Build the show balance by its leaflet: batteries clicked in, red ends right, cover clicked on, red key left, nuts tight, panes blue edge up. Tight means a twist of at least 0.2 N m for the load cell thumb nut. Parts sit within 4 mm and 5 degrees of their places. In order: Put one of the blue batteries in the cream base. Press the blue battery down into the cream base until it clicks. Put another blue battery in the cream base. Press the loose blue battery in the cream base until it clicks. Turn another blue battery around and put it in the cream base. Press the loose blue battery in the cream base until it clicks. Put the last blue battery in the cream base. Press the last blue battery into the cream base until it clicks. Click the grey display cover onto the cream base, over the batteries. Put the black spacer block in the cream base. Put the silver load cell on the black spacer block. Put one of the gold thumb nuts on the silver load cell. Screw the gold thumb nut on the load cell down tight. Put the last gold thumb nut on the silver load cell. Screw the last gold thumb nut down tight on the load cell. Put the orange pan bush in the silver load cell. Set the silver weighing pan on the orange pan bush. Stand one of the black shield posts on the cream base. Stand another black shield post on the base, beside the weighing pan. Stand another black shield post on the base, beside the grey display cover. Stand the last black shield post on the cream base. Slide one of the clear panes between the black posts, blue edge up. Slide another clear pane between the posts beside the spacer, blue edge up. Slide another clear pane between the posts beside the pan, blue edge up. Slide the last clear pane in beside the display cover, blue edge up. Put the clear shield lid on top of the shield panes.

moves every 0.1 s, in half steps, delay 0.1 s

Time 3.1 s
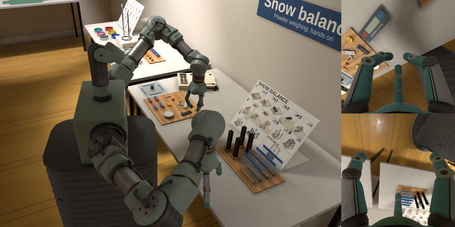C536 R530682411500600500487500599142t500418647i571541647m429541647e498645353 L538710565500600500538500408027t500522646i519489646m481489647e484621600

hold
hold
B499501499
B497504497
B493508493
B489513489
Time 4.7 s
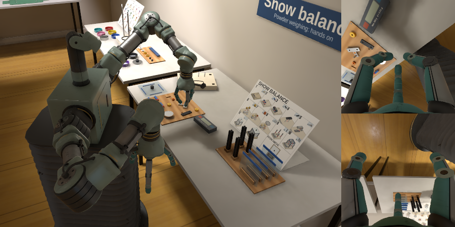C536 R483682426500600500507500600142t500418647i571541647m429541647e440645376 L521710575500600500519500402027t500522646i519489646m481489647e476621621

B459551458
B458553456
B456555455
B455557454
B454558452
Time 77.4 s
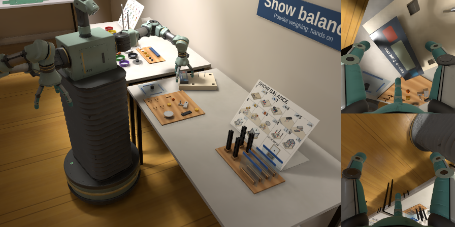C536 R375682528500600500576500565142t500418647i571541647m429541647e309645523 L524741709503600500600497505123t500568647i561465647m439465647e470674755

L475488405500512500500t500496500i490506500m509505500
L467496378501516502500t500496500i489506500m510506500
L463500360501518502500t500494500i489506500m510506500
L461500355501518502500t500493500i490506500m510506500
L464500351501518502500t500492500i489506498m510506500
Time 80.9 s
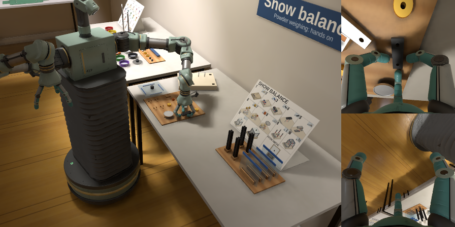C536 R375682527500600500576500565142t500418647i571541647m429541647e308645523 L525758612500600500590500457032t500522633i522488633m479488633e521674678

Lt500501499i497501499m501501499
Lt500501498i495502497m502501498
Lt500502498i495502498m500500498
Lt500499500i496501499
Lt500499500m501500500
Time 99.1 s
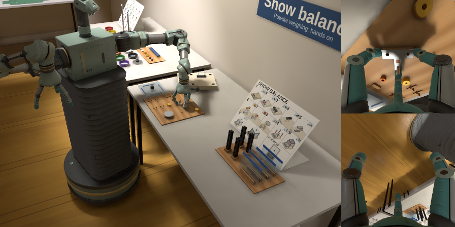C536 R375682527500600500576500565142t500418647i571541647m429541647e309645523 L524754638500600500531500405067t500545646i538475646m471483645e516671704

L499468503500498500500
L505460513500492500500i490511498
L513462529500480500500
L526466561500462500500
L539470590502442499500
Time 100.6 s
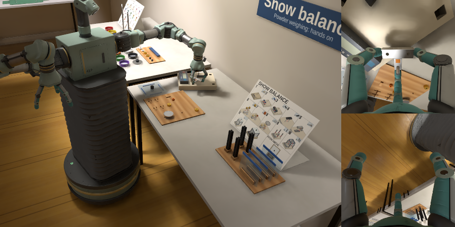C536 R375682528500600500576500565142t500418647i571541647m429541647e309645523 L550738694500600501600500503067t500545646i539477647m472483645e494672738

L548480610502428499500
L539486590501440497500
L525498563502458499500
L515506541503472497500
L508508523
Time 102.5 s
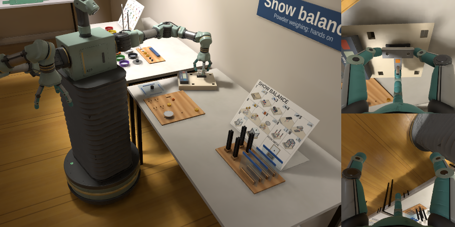C536 R375682528500600500576500565142t500418647i571541647m429541647e309645523 L560736717500600503586498552067t500545646i540477647m471483646e493672738

hold
L499496496494498500500
L501494496489496500500
L499494496489494500500
L497496499
L497502499
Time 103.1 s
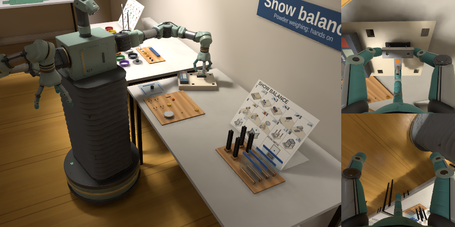C536 R375682528500600500576500565142t500418647i571541647m429541647e309645523 L560736716500600498584501554067t500545646i540477647m471483646e493672739

L497506499
L498508501i489510498m502501499
L498508501
L498506501
hold
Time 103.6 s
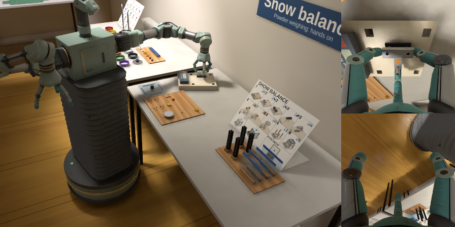C536 R375682528500600500576500565142t500418647i571541647m429541647e309645523 L560738716500600498584501554067t500545646i539476647m471483646e493672739

hold
hold
L496504499
L496512499
L497516499
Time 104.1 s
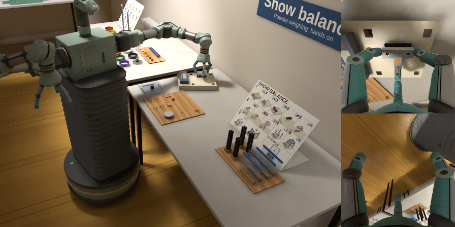C536 R375682528500600500576500565142t500418647i571541647m429541647e309645523 L560740716500600498584501554067t500545646i539476647m471483646e493672739

L497514499
hold
hold
hold
hold
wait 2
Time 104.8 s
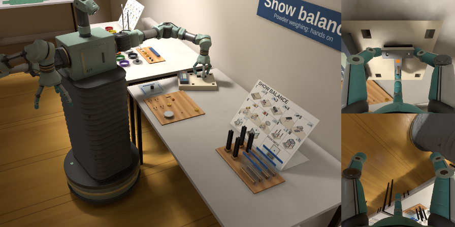C536 R375682527500600500576500565142t500418647i571541647m429541647e309645523 L560742716500600498584501554067t500545646i539476646m471483646e494672738

L498500501
hold
hold
L497500503
L496500501
hold
L496500499
hold
L497498499i490511498
hold
hold
hold
L498500501
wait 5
L500500500
L499500503
L497500503
hold
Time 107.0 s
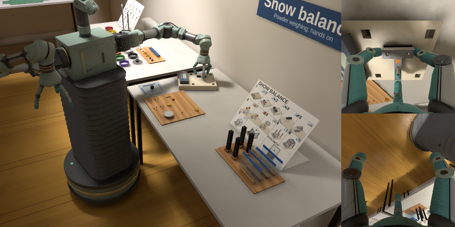C536 R375682527500600500576500565142t500418647i571541647m429541647e309645523 L560742716500600498584501554067t500545647i539476646m471483645e494672738

L494500502
L494500500
L495500498
L497500497
L499500498
hold
L498500501
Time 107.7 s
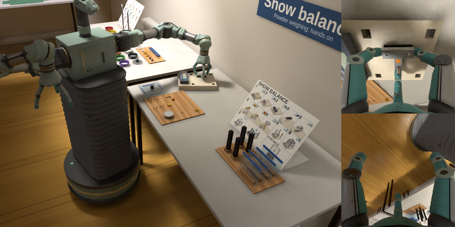C536 R375682528500600500576500565142t500418647i571541647m429541647e309645523 L560742716500600498584501554067t500545647i539477646m471483645e494672738

Li491511498m501501499
hold
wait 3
L501500502
hold
L499500504
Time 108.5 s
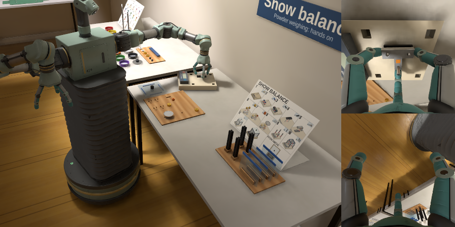C536 R375682527500600500576500565142t500418647i571541647m429541647e309645523 L560742716500600498584501554067t500545647i539477646m471483645e494672738

L498500505
L495500504
L494498500
L492496496
L496494495
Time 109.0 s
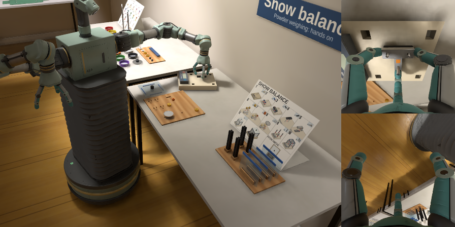C536 R375682528500600500576500565142t500418647i571541647m429541647e309645523 L560743716500600498584501554067t500546647i539477646m471483645e493672739

L498496494i490512497m501501500
L501496496
L500496500i491511498
hold
hold
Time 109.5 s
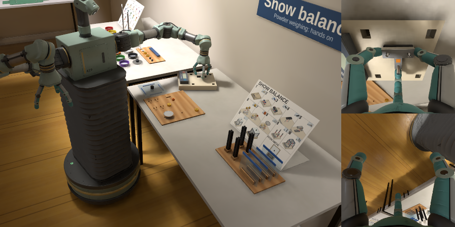C536 R375682528500600500576500565142t500418647i571541647m429541647e309645523 L560743716500600497584501554067t500546647i539477646m471483645e494672738

L496496501
hold
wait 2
L498500501
L498504501
L498504501
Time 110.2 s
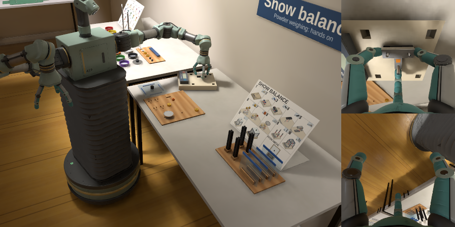C536 R375682528500600500576500565142t500418647i571541647m429541647e309645523 L560743716500600497584501554067t500546647i539477646m471483645e494672738

hold
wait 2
Lt500495499i495505499
Lt500499500i500500501m501500500
Lt500502500i501499500m499499500
Lt500503500i502499500m497498500
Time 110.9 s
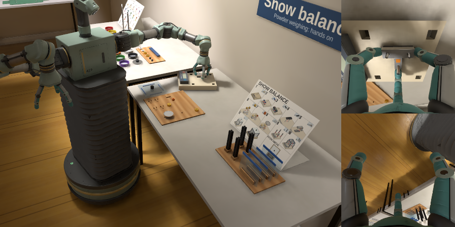C536 R375682528500600500576500565142t500418647i571541647m429541647e309645523 L560744716500600497584501554069t500546647i540476647m471483645e494672738

Lt500504500i503499499m496498500
Lt500508500i507497500m489494501
Lt500508500i508496500m484491501
Lt500505500i505497500m486492501
Lm491495500
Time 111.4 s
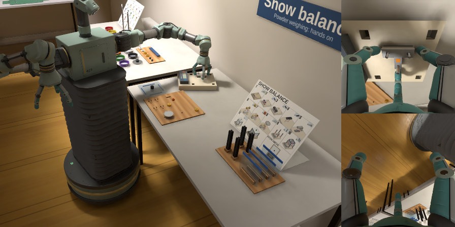C536 R375682528500600500576500565142t500418647i571541647m429541647e309645523 L560744716500600497584501554090t500555647i548473647m458476646e494672738

Lm496498500
L497488499t500491500i492504500m509505500
L497470499t500487500i489506500m511506500e498504501
L496458495i489506500m511506500
L495458485500496500500t500489500i490506500m510506500
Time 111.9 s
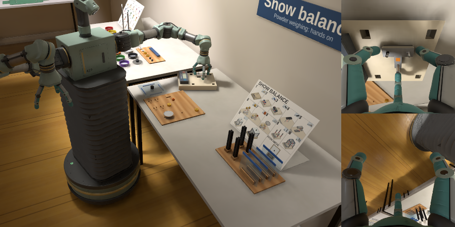C536 R375682528500600500576500565142t500418647i571541647m429541647e309645523 L560741715500600498584501554077t500546647i541476646m461477646e493673739

L492468458500488500500t500488500i490506500m510506500
L488482424500478500500t500488500i490506500m510506500
L484492389502470499500t500489500i490506500m509505500
L480500367503462501500t500497499i496502499m504502499
L478504355501458502500t500493498i492505498m508505498
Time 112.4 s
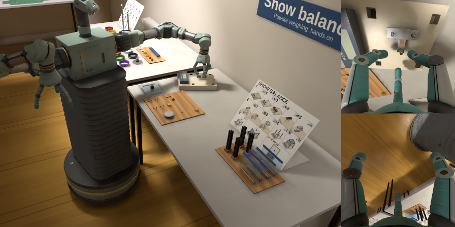C536 R375682528500600500576500565142t500418647i571541647m429541647e309645523 L558737702501600498576501565044t500530647i527484647m474485647e497672735

L478504351501458502500t500499500i500501500m500501500
L477504351500456500500t500496499i496502499m503502499
L477504351500456500500t500500501i500500501m499499501
L477506351500456500500t500499500i498501500m502501500e554484413
Re500498500 L478506349498456501500t500501501i500500501m499499501e555482399
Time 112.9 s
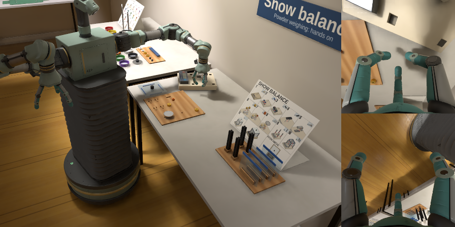C536 R375682527500600500576500565142t500418647i571541647m429541647e309645523 L554739670500600499552500585037t500526646i523487646m477487646e508669720

L476506349500456500500
L477504351500456500500
L478502355500458500500
L480504361500460500500
L482504379498466501500
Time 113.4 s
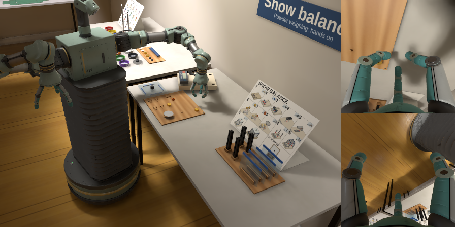C536 R375682527500600500576500565142t500418647i571541647m429541647e308645523 L549740638500600500522500597038t500527647i523487646m477487646e518667696

L485502410498474501500
L489500445498482501500
hold
hold
L498498501
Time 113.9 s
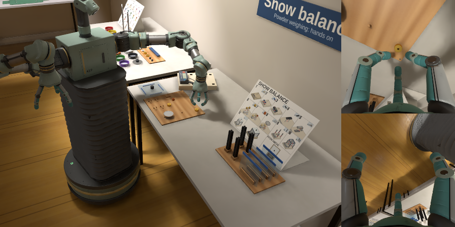C536 R375682527500600500576500565142t500418647i571541647m429541647e308645523 L547741622500600500507500600038t500527647i523487646m477487646e520667686

hold
hold
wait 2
L501498502
hold
hold
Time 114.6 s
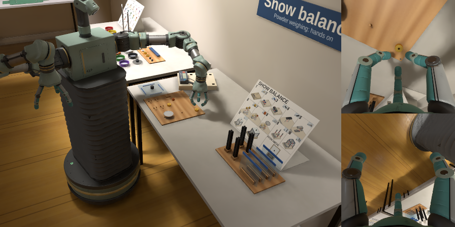C536 R375682527500600500576500565142t500418647i571541647m429541647e308645523 L547741622500600500507500600038t500527647i523487646m477487646e520667686

hold
L495514504
L490534508
L489550510502500499500
L489552510
L492546507
